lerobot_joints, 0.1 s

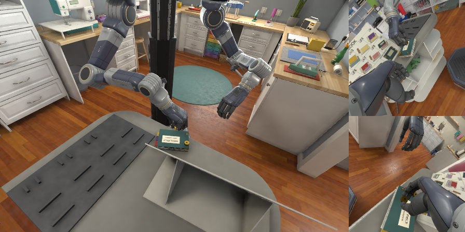R joints 40 43 -82 95 57 -65 -22, 439 -16 76, -1 0 -100, 38 93 -1, 13, tips 14 31 124, 23 60 125, 6 58 125, -10 43 56, -22 42 51. L joints 80 44 -82 102 75 -82 -54, 404 230 104, 0 0 -100, -37 93 0, 41, tips 15 -19 124, 21 -75 125, 4 -74 125, -12 -75 121, -28 -76 109. Torso joints 568. Base. Camera 901 -167 597, -70 20 -69, 21 97 7
{"right_j1.pos": 39.5, "right_j2.pos": 43.2, "right_j3.pos": -81.9, "right_j4.pos": 95.0, "right_j5.pos": 56.6, "right_j6.pos": -64.9, "right_j7.pos": -21.7, "right_grip.pos": 13, "right_thumb_x.pos": 14.2, "right_thumb_y.pos": 31.2, "right_thumb_z.pos": 124.2, "right_index_x.pos": 23.3, "right_index_y.pos": 60.0, "right_index_z.pos": 125.3, "right_middle_x.pos": 5.8, "right_middle_y.pos": 58.3, "right_middle_z.pos": 124.7, "right_ring_x.pos": -10.1, "right_ring_y.pos": 43.4, "right_ring_z.pos": 55.6, "right_little_x.pos": -21.9, "right_little_y.pos": 42.1, "right_little_z.pos": 50.6, "left_j1.pos": 80.3, "left_j2.pos": 44.3, "left_j3.pos": -82.3, "left_j4.pos": 101.9, "left_j5.pos": 75.5, "left_j6.pos": -81.8, "left_j7.pos": -54.2, "left_grip.pos": 42, "left_thumb_x.pos": 15.4, "left_thumb_y.pos": -18.9, "left_thumb_z.pos": 124.3, "left_index_x.pos": 20.8, "left_index_y.pos": -74.6, "left_index_z.pos": 125.2, "left_middle_x.pos": 3.8, "left_middle_y.pos": -74.4, "left_middle_z.pos": 125.0, "left_ring_x.pos": -12.3, "left_ring_y.pos": -74.7, "left_ring_z.pos": 121.2, "left_little_x.pos": -27.9, "left_little_y.pos": -76.4, "left_little_z.pos": 108.9, "t1.pos": 567.6, "forward.pos": 0.0, "left.pos": 0.0, "turn_left.pos": 0.0}

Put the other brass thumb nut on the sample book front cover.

{"right_j1.pos": 30.1, "right_j2.pos": 43.3, "right_j3.pos": -78.8, "right_j4.pos": 91.3, "right_j5.pos": 50.1, "right_j6.pos": -62.4, "right_j7.pos": -12.1, "right_grip.pos": 0, "right_thumb_x.pos": 15.7, "right_thumb_y.pos": 48.1, "right_thumb_z.pos": 119.2, "right_index_x.pos": 21.7, "right_index_y.pos": 50.9, "right_index_z.pos": 122.2, "right_middle_x.pos": 5.3, "right_middle_y.pos": 51.6, "right_middle_z.pos": 121.6, "right_ring_x.pos": -10.4, "right_ring_y.pos": 42.8, "right_ring_z.pos": 55.8, "right_little_x.pos": -21.3, "right_little_y.pos": 41.7, "right_little_z.pos": 50.9, "left_j1.pos": 80.3, "left_j2.pos": 44.3, "left_j3.pos": -82.3, "left_j4.pos": 102.0, "left_j5.pos": 75.5, "left_j6.pos": -81.8, "left_j7.pos": -54.1, "left_grip.pos": 42, "left_thumb_x.pos": 15.5, "left_thumb_y.pos": -19.0, "left_thumb_z.pos": 124.3, "left_index_x.pos": 20.8, "left_index_y.pos": -74.5, "left_index_z.pos": 124.9, "left_middle_x.pos": 3.8, "left_middle_y.pos": -74.3, "left_middle_z.pos": 124.9, "left_ring_x.pos": -12.2, "left_ring_y.pos": -74.7, "left_ring_z.pos": 121.2, "left_little_x.pos": -28.3, "left_little_y.pos": -75.9, "left_little_z.pos": 109.4, "t1.pos": 567.4, "forward.pos": 0.1, "left.pos": 0.0, "turn_left.pos": 0.0}
